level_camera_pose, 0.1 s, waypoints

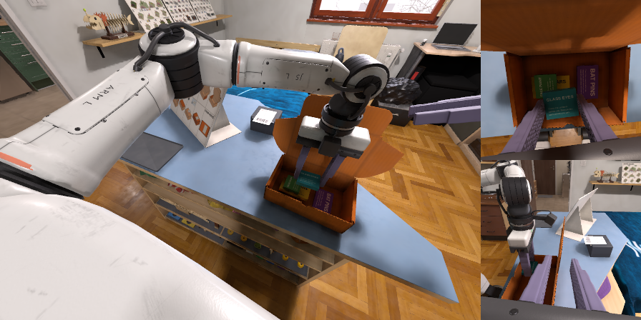R 384 187 316, -83 41 39, 47 11 88, 34. L 192 362 282, -1 100 0, 92 1 -39, 57. Base. Head 28 46. Camera 470, 0 72 69, 100 0 0
R596547329417541539547511588034 L548590320499600500592501461057 B500500500 E500500

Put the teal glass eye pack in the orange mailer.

L560592317500600500592500460046 E499500
